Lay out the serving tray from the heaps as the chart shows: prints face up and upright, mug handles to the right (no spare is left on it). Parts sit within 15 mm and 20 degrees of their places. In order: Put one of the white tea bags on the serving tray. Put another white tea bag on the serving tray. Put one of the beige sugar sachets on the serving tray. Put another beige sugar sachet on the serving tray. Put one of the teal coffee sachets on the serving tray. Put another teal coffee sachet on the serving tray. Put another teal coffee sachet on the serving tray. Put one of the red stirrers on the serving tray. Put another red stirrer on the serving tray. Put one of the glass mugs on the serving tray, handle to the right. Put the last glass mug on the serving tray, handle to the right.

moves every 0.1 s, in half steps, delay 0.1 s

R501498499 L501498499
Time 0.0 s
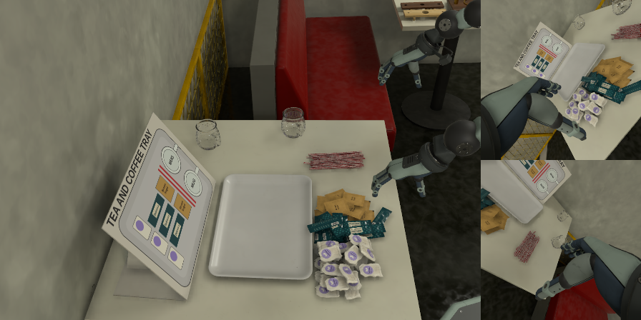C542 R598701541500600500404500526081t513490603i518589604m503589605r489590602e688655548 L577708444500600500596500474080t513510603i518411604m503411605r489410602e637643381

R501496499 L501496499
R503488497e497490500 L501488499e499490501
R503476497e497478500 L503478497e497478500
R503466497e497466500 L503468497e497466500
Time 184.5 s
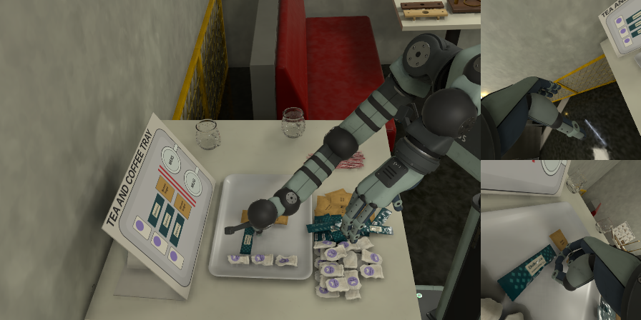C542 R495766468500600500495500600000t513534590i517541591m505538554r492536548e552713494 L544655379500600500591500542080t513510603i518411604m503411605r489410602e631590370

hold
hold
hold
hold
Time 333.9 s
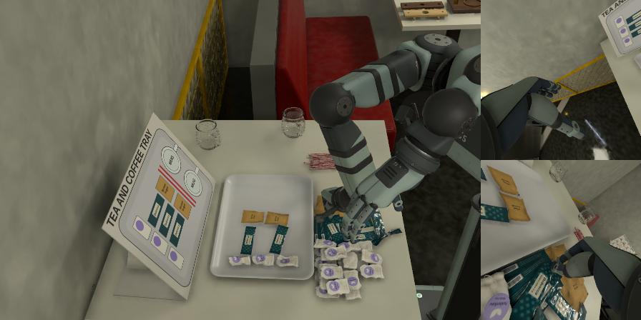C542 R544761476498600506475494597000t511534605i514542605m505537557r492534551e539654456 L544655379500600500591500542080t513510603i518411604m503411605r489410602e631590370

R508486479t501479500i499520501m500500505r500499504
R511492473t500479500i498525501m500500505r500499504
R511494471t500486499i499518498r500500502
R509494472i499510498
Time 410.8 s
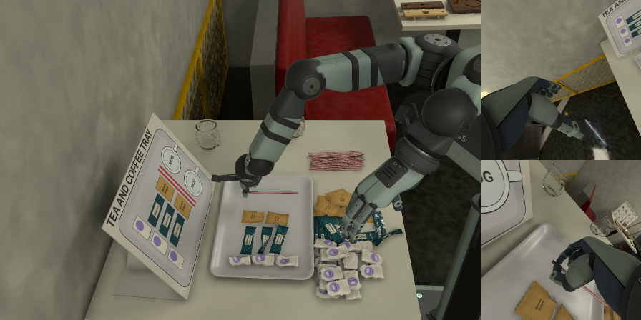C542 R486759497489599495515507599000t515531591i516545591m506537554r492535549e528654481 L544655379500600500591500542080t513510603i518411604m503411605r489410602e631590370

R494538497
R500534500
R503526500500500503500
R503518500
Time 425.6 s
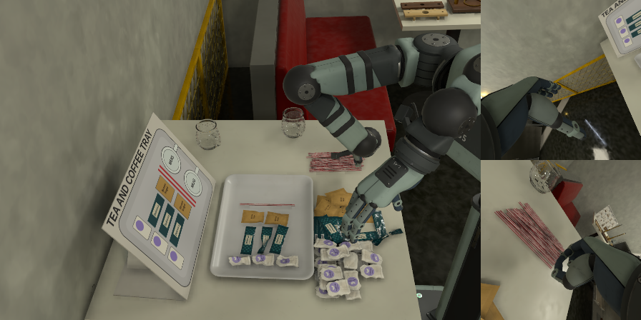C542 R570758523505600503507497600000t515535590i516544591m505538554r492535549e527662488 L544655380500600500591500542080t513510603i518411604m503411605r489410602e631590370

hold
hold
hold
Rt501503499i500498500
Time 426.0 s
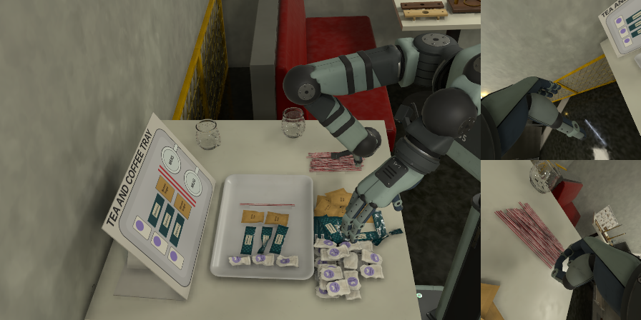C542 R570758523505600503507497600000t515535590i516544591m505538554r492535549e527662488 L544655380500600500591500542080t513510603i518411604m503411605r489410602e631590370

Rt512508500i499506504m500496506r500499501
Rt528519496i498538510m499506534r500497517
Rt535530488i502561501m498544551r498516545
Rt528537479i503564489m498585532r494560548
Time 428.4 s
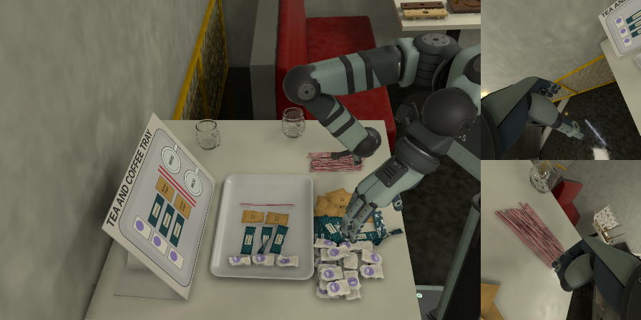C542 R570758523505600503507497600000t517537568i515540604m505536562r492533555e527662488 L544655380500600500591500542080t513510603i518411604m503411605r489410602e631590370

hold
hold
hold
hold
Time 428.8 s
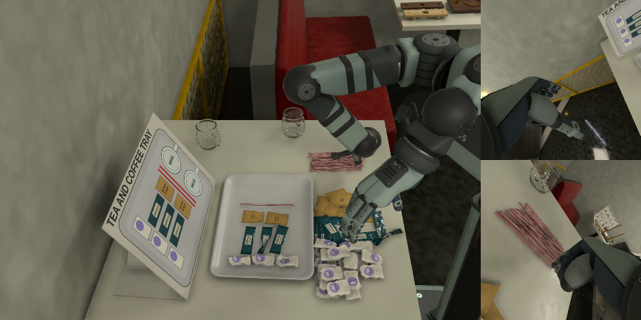C542 R570758523505600503507497600000t517537568i515538604m505536562r492533555e527662488 L544655380500600500591500542080t513510603i518411604m503411605r489410602e631590370

hold
hold
hold
hold
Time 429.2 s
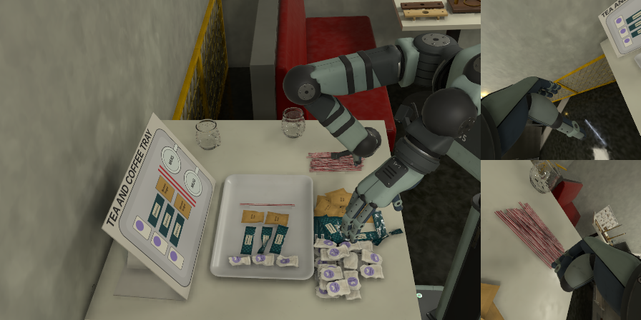C542 R570758523505600503507497600000t517537568i515538604m505536562r492533555e527662488 L544655380500600500591500542080t513510603i518411604m503411605r489410602e631590370

hold
hold
hold
hold
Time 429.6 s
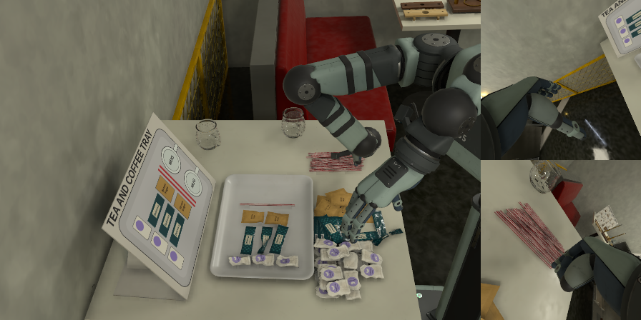C542 R570758523505600503507497600000t517537568i515538604m505536562r492533555e527662488 L544655380500600500591500542080t513510603i518411604m503411605r489410602e631590370

hold
hold
hold
hold
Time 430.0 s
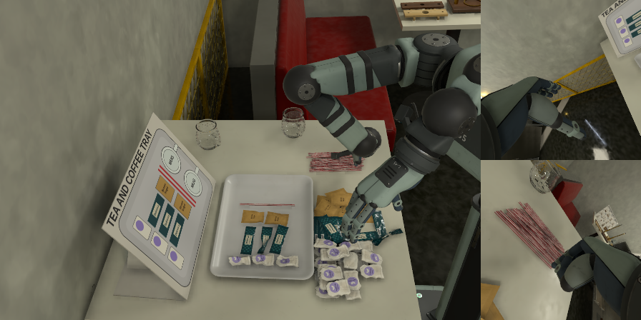C542 R570758523505600503507497600000t517537568i515538604m505536562r492533555e527662488 L544655380500600500591500542080t513510603i518411604m503411605r489410602e631590370

hold
hold
hold
hold
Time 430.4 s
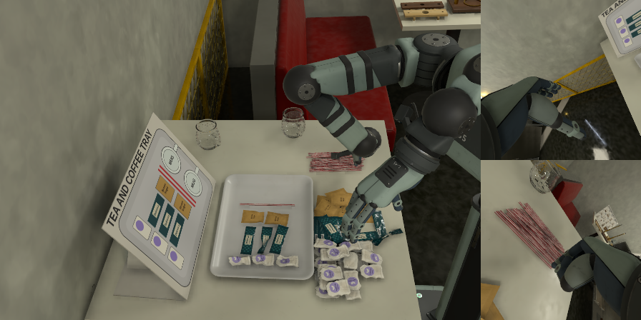C542 R570758523505600503507497600000t517537568i515538604m505536562r492533555e527662488 L544655380500600500591500542080t513510603i518411604m503411605r489410602e631590370

hold
hold
R505512509
R509524519
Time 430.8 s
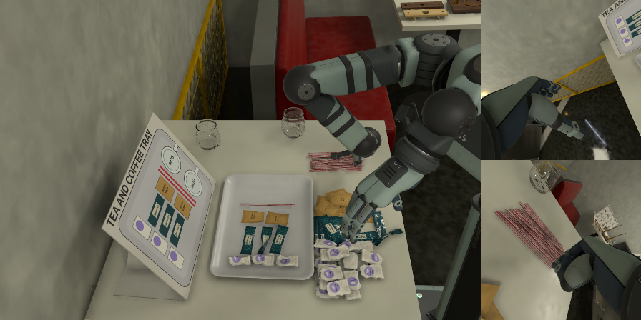C542 R570758523505600503507497600000t517537568i515538604m505536562r492533555e527662488 L544655380500600500591500542080t513510603i518411604m503411605r489410602e631590370

R509528519
R507524513
R505520509
R504516502
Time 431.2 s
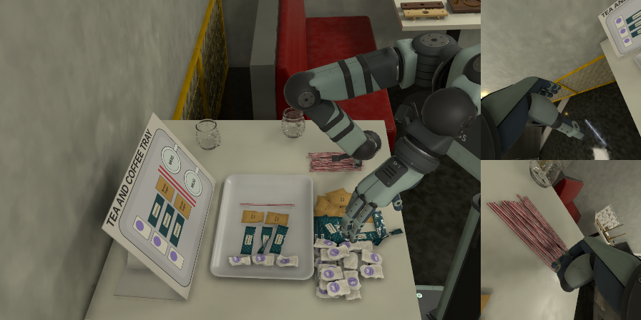C542 R572764526505600503507497600000t517537568i515538604m505536562r492533555e528668490 L544655380500600500591500542080t513510603i518411604m503411605r489410602e631590370

R502510490
R502504482
R502498476
R502498476
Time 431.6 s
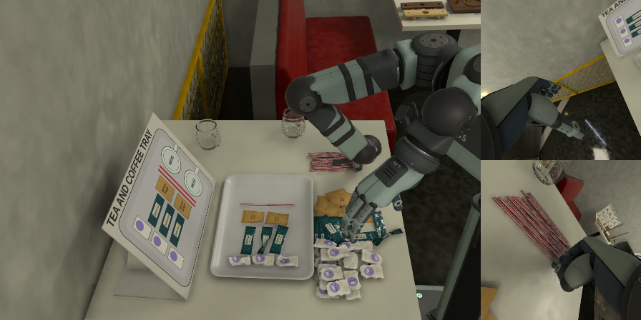C542 R572766524505600503507497600000t517537568i515538604m505536562r492533555e528670488 L544655380500600500591500542080t513510603i518411604m503411605r489410602e631590370

R501498477
R501498480
R502486490
R503476497
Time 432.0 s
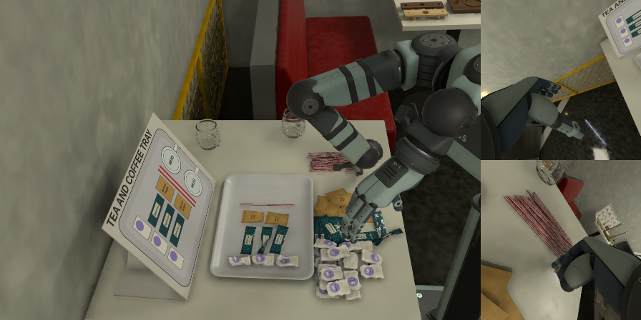C542 R571765519505600503507497600000t517537568i515538604m505536562r492533555e529670484 L544655379500600500591500542080t513510603i518411604m503411605r489410602e631590370

R501472501
R501474504
R503484503
hold
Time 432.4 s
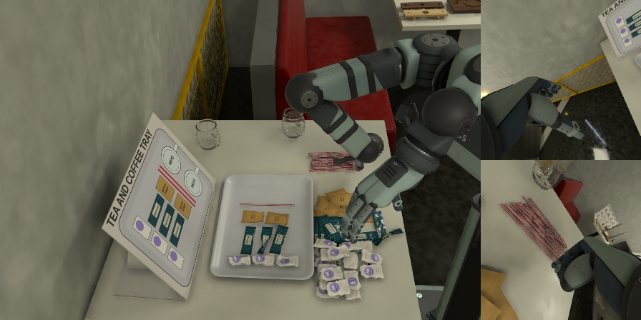C542 R571760520505600503507497600000t517537568i515538604m505536562r492533555e528665484 L544655380500600500591500542080t513510603i518411604m503411605r489410602e631590370

hold
hold
hold
R501498501
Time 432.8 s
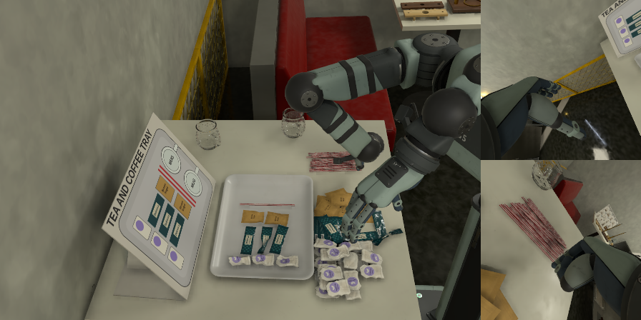C542 R572760520505600503507497600000t517537568i515538604m505536562r492533555e528665484 L544655379500600500591500542080t513510603i518411604m503411605r489410602e631590370

hold
hold
hold
hold
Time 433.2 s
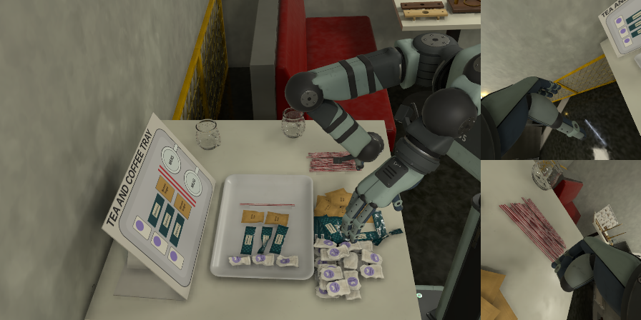C542 R571759520505600503507497600000t517537568i515538604m505536562r492533555e528665484 L544655380500600500591500542080t513510603i518411604m503411605r489410602e631590370

hold
hold
hold
hold
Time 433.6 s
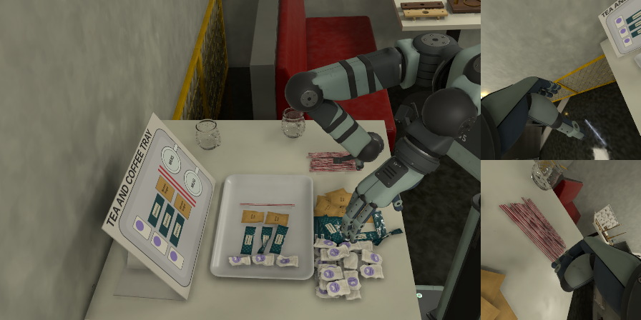C542 R571759520505600503507497600000t517537568i515538604m505536562r492533555e528665484 L544655379500600500591500542080t513510603i518411604m503411605r489410602e631590370

hold
hold
hold
hold
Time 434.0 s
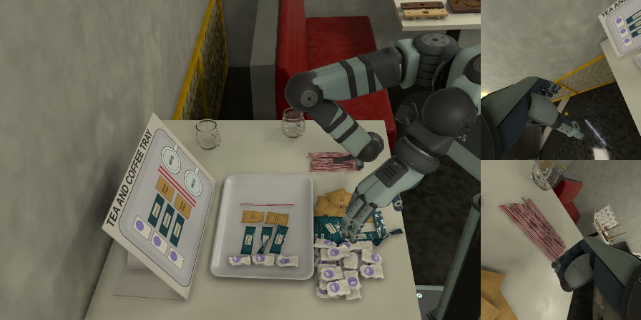C542 R571759520505600503507497600000t517537568i515538604m505536562r492533555e528665484 L544655380500600500591500542080t513510603i518411604m503411605r489410602e631590370

hold
hold
hold
hold
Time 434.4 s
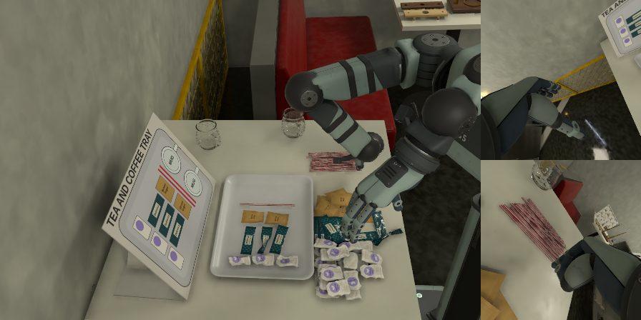C542 R571759520505600503507497600000t517537568i515538604m505536562r492533555e528665484 L544655380500600500591500542080t513510603i518411604m503411605r489410602e631590370

hold
hold
hold
hold
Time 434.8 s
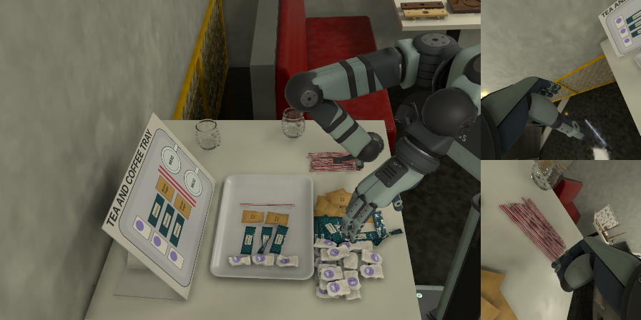C542 R571759520505600503507497600000t517537568i515538604m505536562r492533555e528665484 L544655380500600500591500542080t513510603i518411604m503411605r489410602e631590370

hold
hold
hold
hold
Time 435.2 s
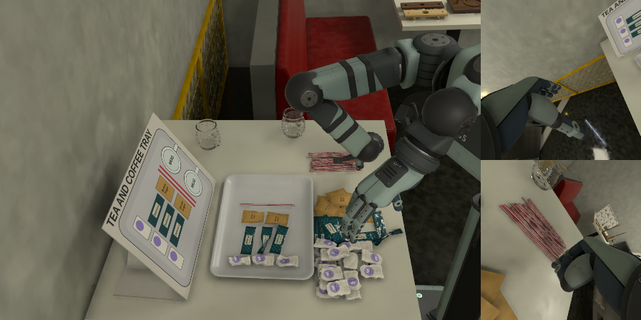C542 R571759520505600503507497600000t517537568i515538604m505536562r492533555e528665484 L544655380500600500591500542080t513510603i518411604m503411605r489410602e631590370

hold
hold
hold
hold
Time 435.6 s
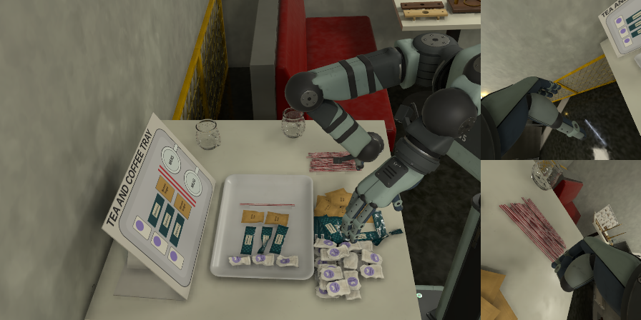C542 R571759520505600503507497600000t517537568i515538604m505536562r492533555e528665484 L544655380500600500591500542080t513510603i518411604m503411605r489410602e631590370

hold
hold
hold
hold
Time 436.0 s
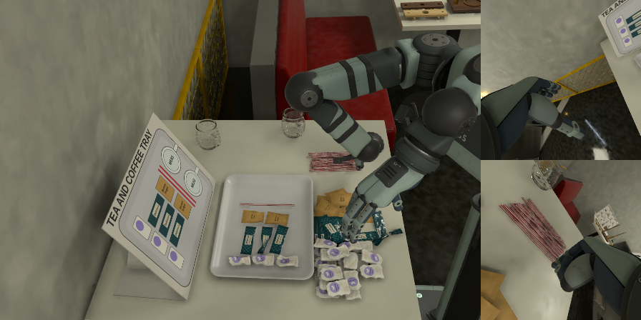C542 R571759520505600503507497600000t517537568i515538604m505536562r492533555e528665484 L544655380500600500591500542080t513510603i518411604m503411605r489410602e631590370

hold
hold
hold
hold
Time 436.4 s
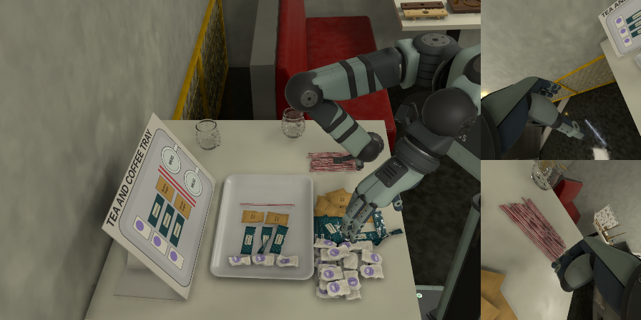C542 R571759520505600503507497600000t517537568i515538604m505536562r492533555e528665484 L544655380500600500591500542080t513510603i518411604m503411605r489410602e631590370

hold
hold
hold
hold
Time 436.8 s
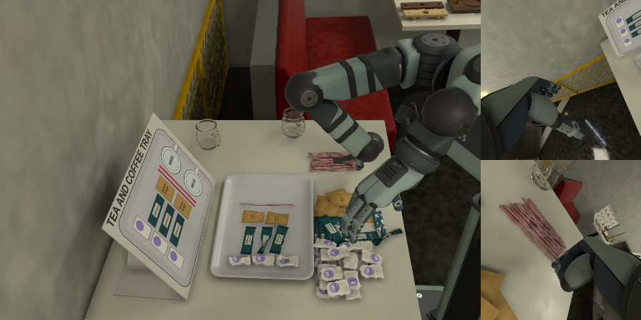C542 R571759520505600503507497600000t517537568i515538604m505536562r492533555e528665484 L544655380500600500591500542080t513510603i518411604m503411605r489410602e631590370

hold
hold
hold
hold
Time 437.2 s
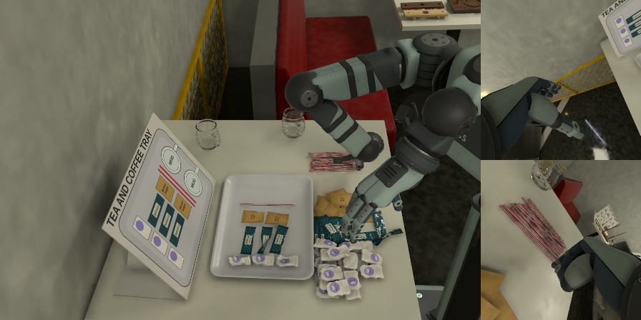C542 R571759520505600503507497600000t517537568i515538604m505536562r492533555e528665484 L544655380500600500591500542080t513510603i518411604m503411605r489410602e631590370

hold
hold
hold
hold
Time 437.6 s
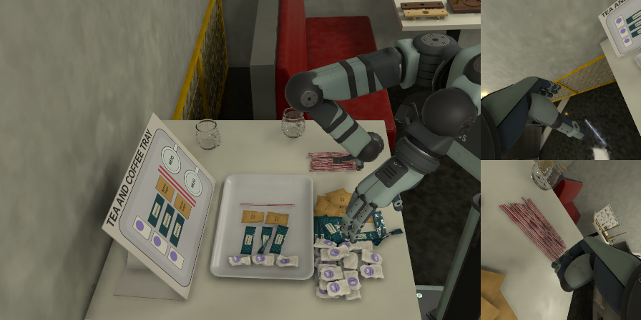C542 R571759520505600503507497600000t517537568i515538604m505536562r492533555e528665484 L544655380500600500591500542080t513510603i518411604m503411605r489410602e631590370

hold
hold
R504504516
R505510531e496514534
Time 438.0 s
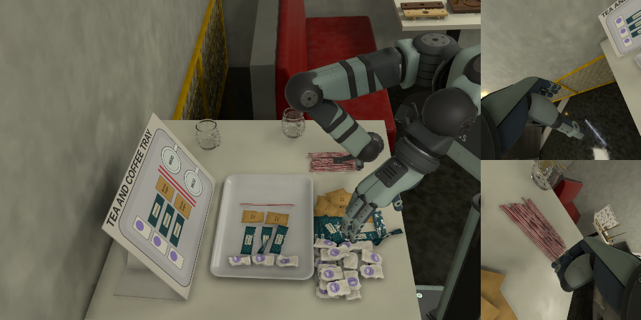C542 R571759520505600503507497600000t517537568i515538604m505536562r492533555e528665484 L544655379500600500591500542080t513510603i518411604m503411605r489410602e631590370

R505516537
R503518535
R504518524
R504518510
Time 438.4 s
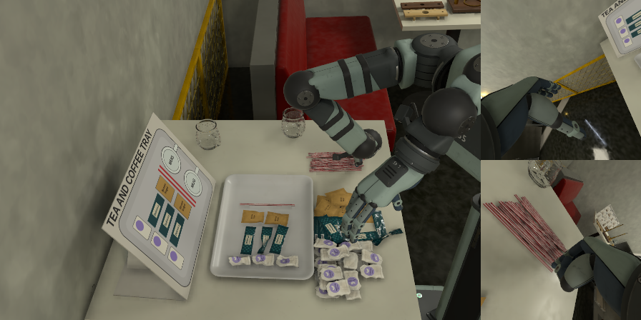C542 R572763528505600503507497600000t517537568i515538604m505536562r492533555e527668491 L544655380500600500591500542080t513510603i518411604m503411605r489410602e631590370

R503516500
R503516497
R502510490
R502504482i500501501
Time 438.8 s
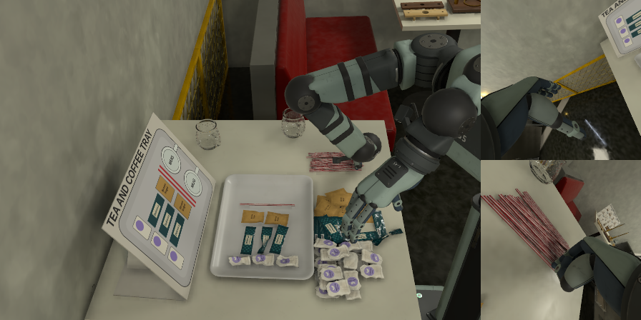C542 R572767528505600503507496600000t517537568i515538604m505536562r492533555e528672492 L544655379500600500591500542080t513510603i518411604m503411605r489410602e631590370

R501502475500500500500
R501502475i499502501
R499504476i499503501
R499502476i499502501
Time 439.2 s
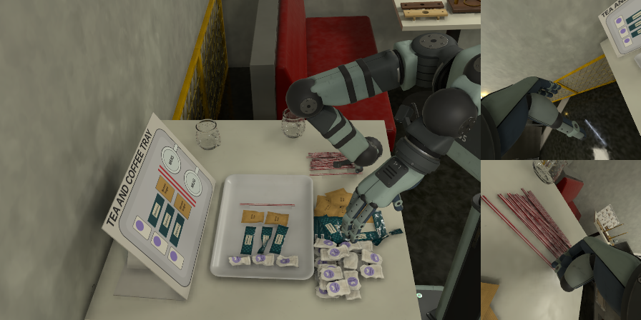C542 R572766523505600504507496600000t517537568i515540604m505536562r492533555e528672488 L544655379500600500591500542080t513510603i518411604m503411605r489410602e631590370

R502488484
R502474496
R500466503
R501468504i500499500
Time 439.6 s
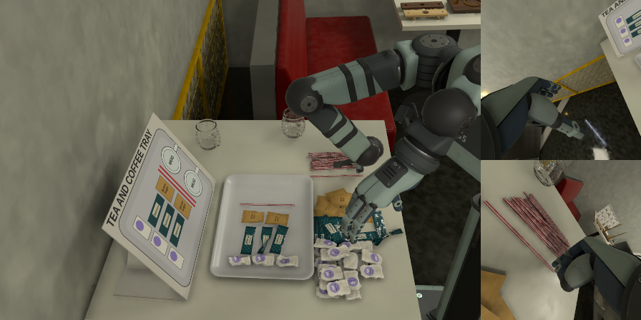C542 R572763521505600503507496600000t517537568i514541605m505536562r492533555e528669486 L544655379500600500591500542080t513510603i518411604m503411605r489410602e631590370

R503480503
hold
hold
hold
